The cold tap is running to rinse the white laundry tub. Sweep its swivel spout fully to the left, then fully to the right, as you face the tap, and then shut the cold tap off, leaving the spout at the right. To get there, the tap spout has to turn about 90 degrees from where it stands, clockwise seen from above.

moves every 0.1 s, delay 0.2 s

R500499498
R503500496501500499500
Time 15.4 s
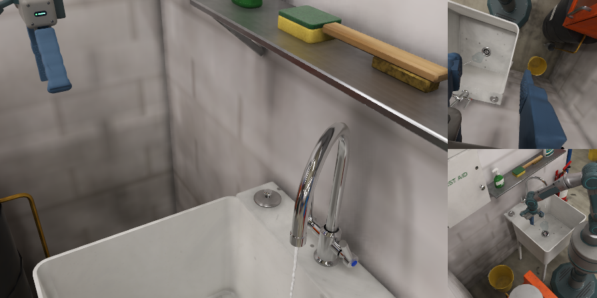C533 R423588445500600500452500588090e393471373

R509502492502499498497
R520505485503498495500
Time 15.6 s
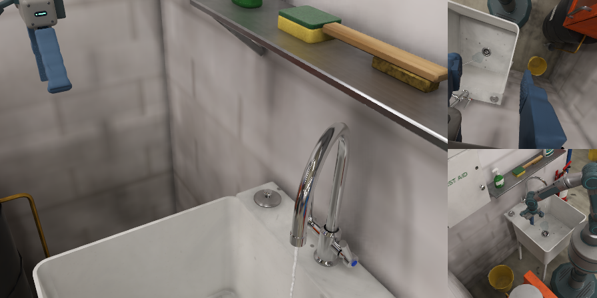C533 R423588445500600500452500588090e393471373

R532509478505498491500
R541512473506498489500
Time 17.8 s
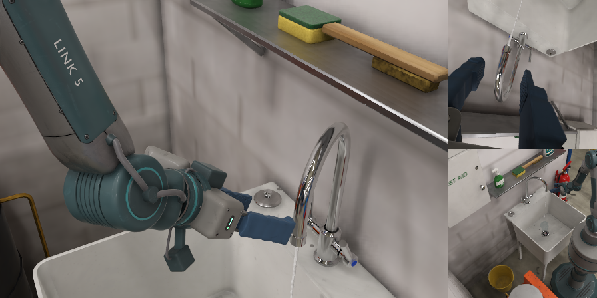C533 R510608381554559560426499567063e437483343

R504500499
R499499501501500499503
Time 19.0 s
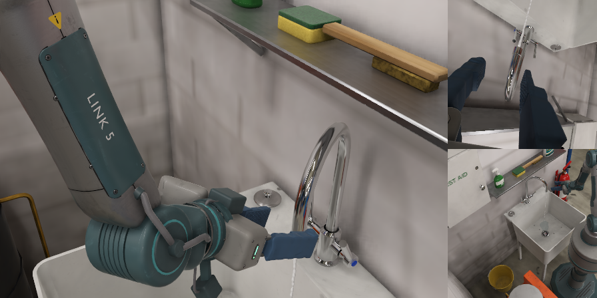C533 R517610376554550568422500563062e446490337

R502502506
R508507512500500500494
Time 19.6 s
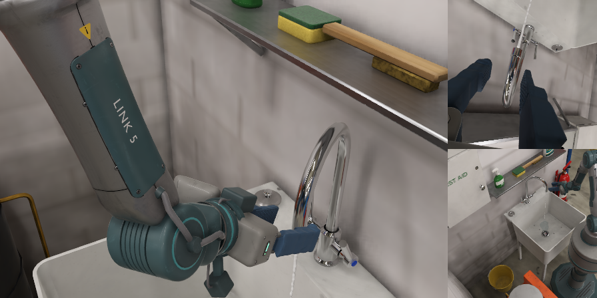C533 R520613381554550568422499563053e450493339

R512511516
R508507511500501499461
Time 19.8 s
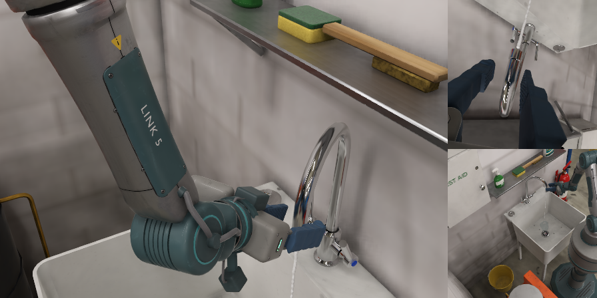C533 R525617386554550568422499563048e454497343

R506503503
R505500498
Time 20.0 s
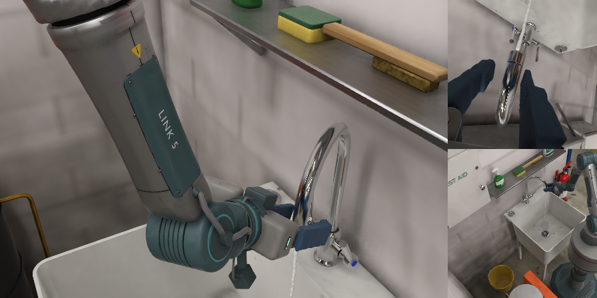C533 R528620390554550568422499563043e456500345

R504499496500500500500
hold
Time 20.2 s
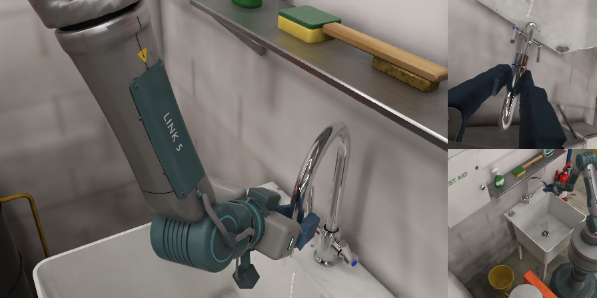C533 R530621390555549567422500563022e457501346

hold
hold
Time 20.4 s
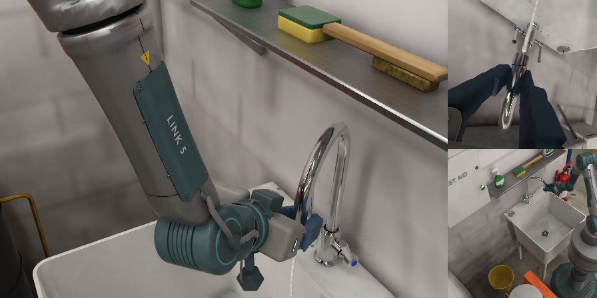C533 R531621390555549568422501562022e458502345

R494499503500503501500
R488499508500506501500
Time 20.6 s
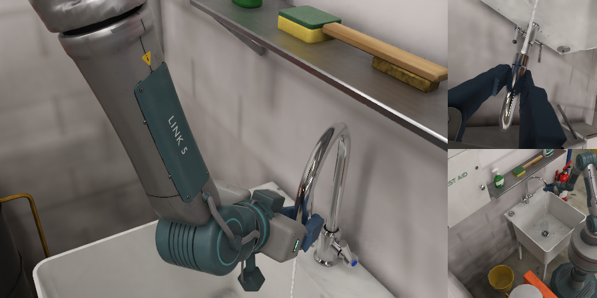C533 R531621390555549568422501562022e458502345

R479498518500511501500
R472498526500514501500
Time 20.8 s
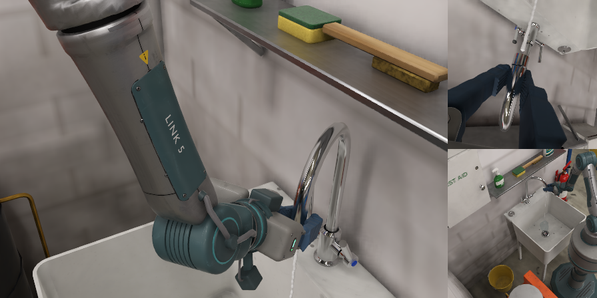C533 R530621390557549566424501565022e458501346

R471498533501517501500
R473498536501518501500
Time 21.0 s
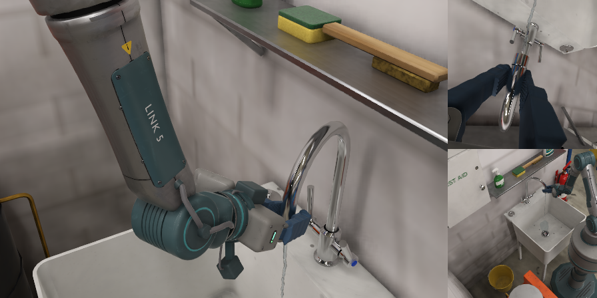C533 R525621394562550560430501572022e456499350

R477498539501518500500
R480498540501518500500
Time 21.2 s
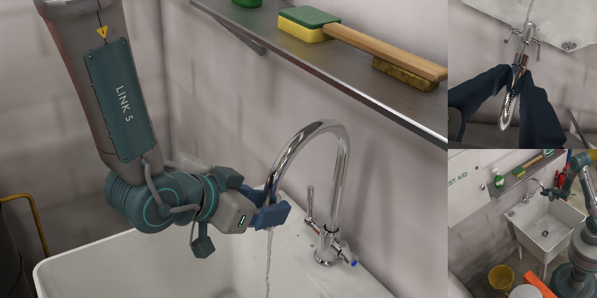C533 R521621399568550554438500578022e452497359

R485498542501518500500
R488498543501518500500
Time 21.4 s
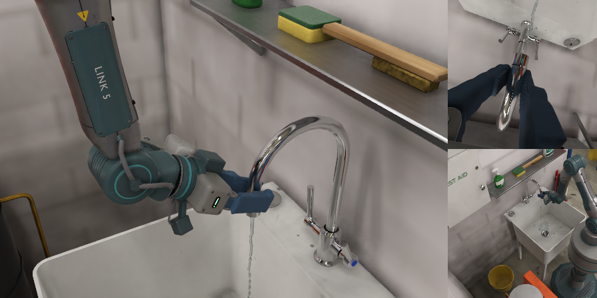C533 R515621408576550542452500588022e448496370

R493498545501518500500
R497498545500518500500
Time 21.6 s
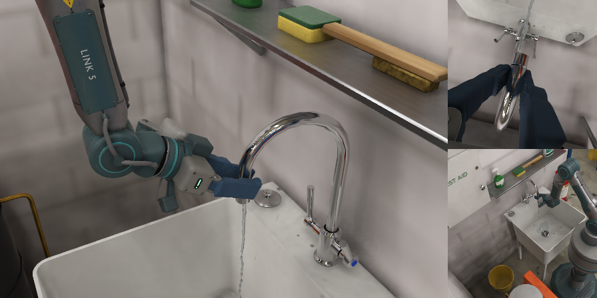C533 R513621414580550534461500592022e443497381

R502498544501518500500
R505498544501518500500
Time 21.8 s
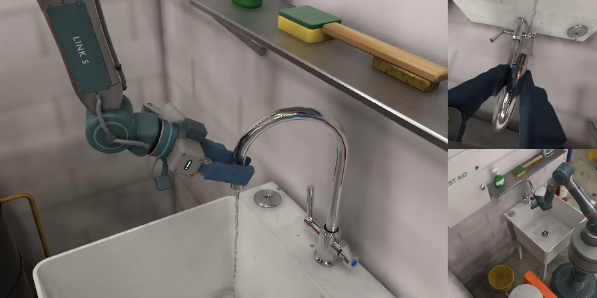C533 R512621425585550520477501597022e437498392

R509498542501517500500
R512497539501516500500
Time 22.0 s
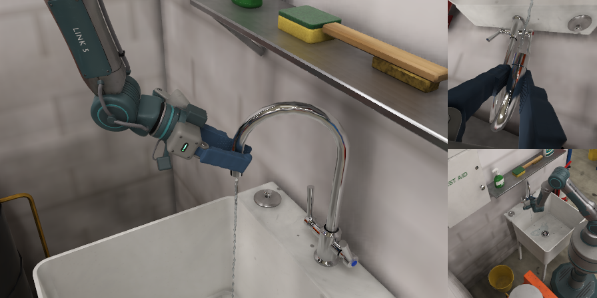C533 R513621432586549511487501599021e433501400

R512498532501514500500
R511498526501511500500
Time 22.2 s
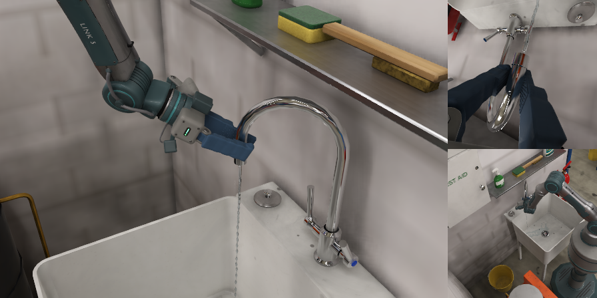C533 R516621443587549496504501600021e430506407

R506498518501507500500
R502498511501503500500
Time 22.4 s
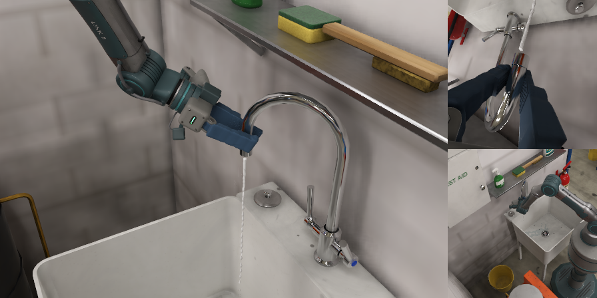C533 R519621448586549488513501599021e430511412

R501498509
R501498509502500500500
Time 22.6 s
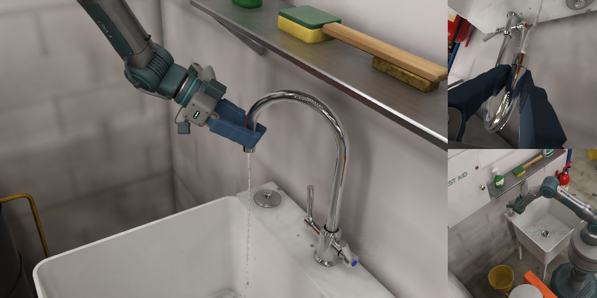C533 R521621451585550482520501598021e431514415

hold
R500497510
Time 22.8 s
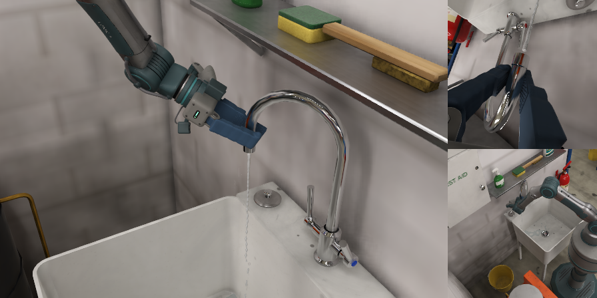C533 R521621451585550482520501598021e431515415

hold
R499497509
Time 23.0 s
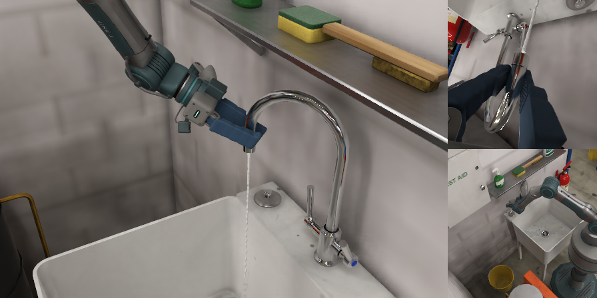C533 R521621450584550481521501598021e431515415

R497497505502496499500
R493497499501493499500
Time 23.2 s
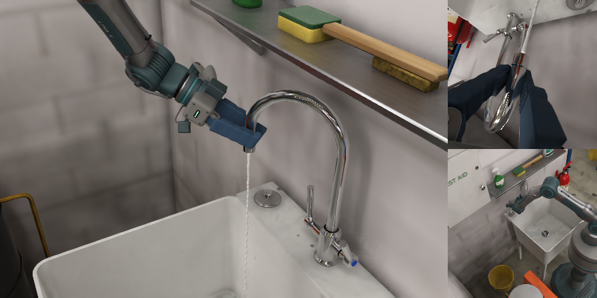C533 R521621450584550481521501598021e431515415

R486497486501489499500
R479497472501486500500
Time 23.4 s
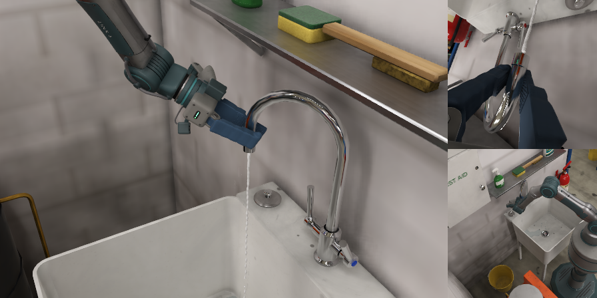C533 R521621451585550483519501598021e431515414

R478497462501484501500
R481497459500483501500
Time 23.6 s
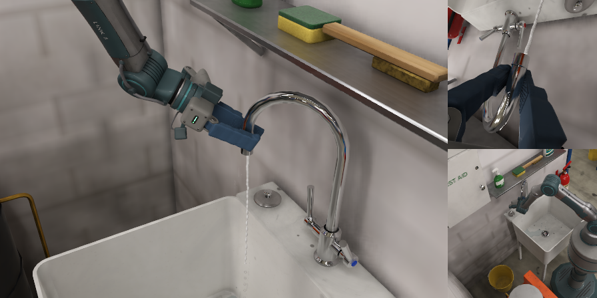C533 R519621449586549490512500599021e430511412

R486497458500483501500
R490497456500482501500
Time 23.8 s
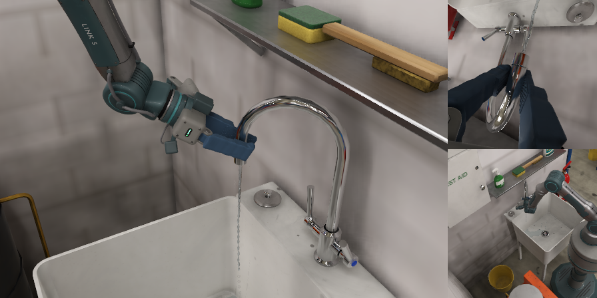C533 R516621441587549501499500600021e430505407

R495497455500482501500
R499497455500483501500
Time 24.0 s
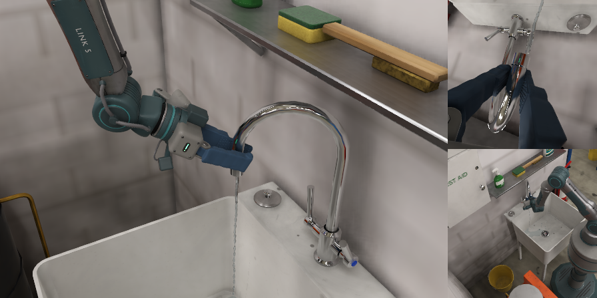C533 R513621433586549512486500599021e433501400

R503497456500483501500
R507497457500482501500
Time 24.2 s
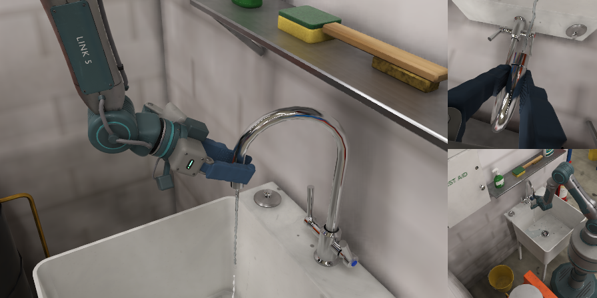C533 R512621424584549524472500596021e437498392

R512497457500482501500
R516497458500483501500
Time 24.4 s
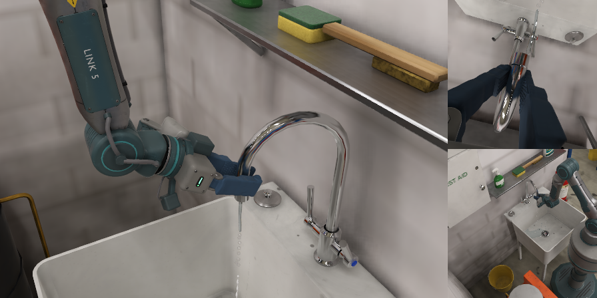C533 R514621414579549537457500590020e443497382

R519497460500483501500
R522498463500483501500
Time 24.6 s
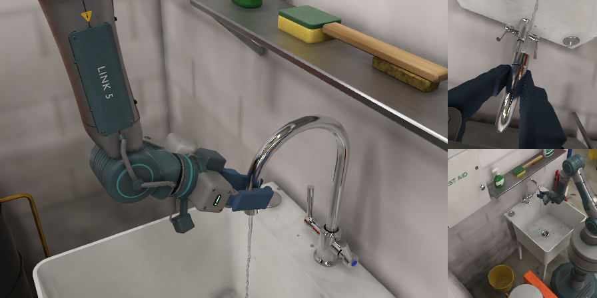C533 R518621406573549547445500584020e448497371

R526498465500483501500
R529498468499483501500
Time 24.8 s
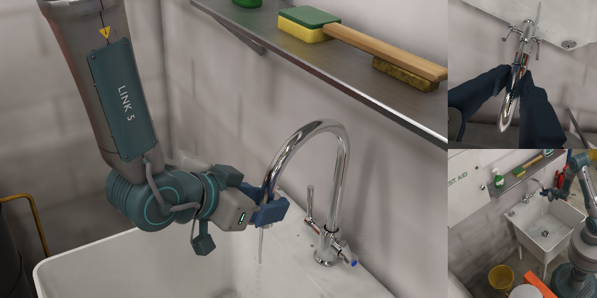C533 R522621399566549557435500576020e453498360

R532498471499483502500
R535498475499484502500
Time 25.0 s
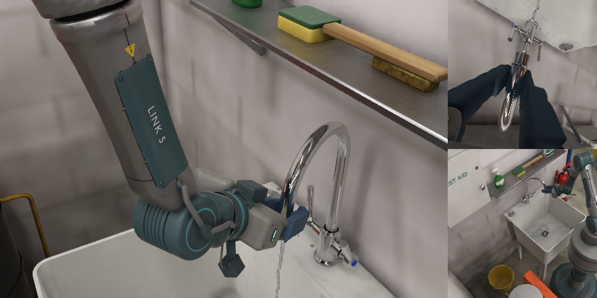C533 R529621393558548566425500566020e456500350

R536498479499484502500
R535498483499485502500
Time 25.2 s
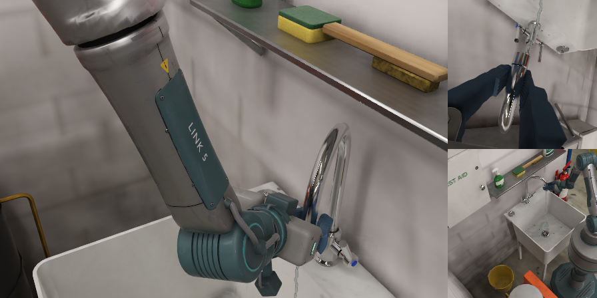C533 R536621388548548573416501555020e460504343

R531498486499488502500
R525498489499491502500
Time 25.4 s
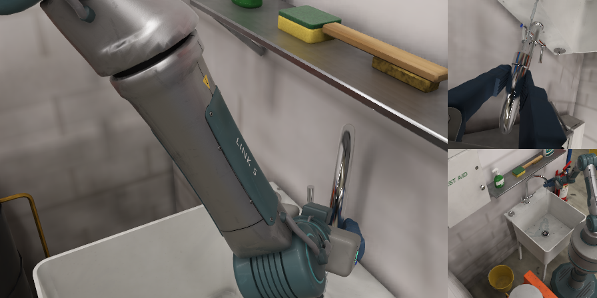C533 R544621386538548579410501543020e464510339

R517498491499495502500
R510498491498498502500
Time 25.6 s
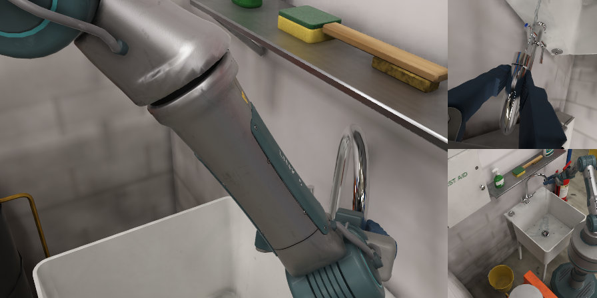C533 R549621385531548582406501535020e468516337

R506498491
hold
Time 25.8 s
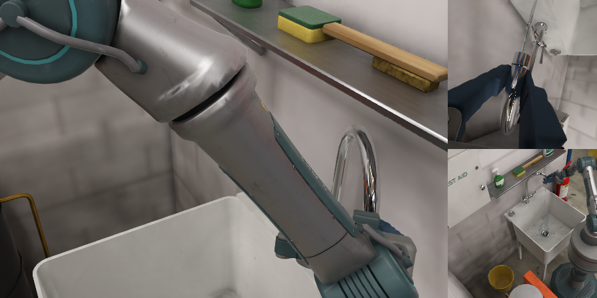C533 R553621384526549584404501529020e471521336

hold
R503498495500501501528
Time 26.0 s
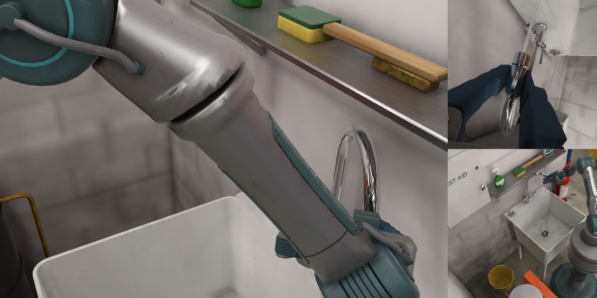C533 R553621384526549583404501529020e471521336

R501498498500500500500
R500499498
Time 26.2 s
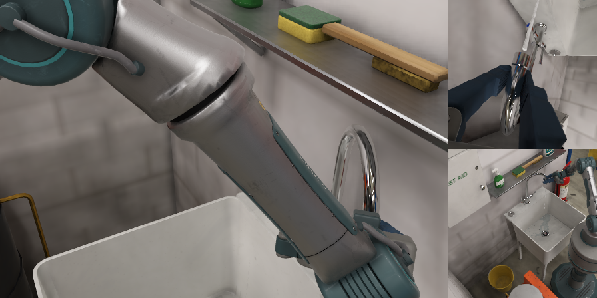C533 R553621384526549583404501529020e471521336

hold
hold
